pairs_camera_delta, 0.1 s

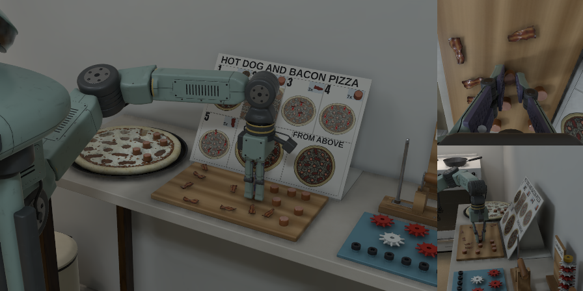R 88 102 1424, -3 91 41, 37 -37 85, 16. Camera 711, 3 -91 -41

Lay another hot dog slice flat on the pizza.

position x=-2 y=-12 z=-4 rotation rx=+0.1 ry=+0.0 rz=-0.1 grip=-2
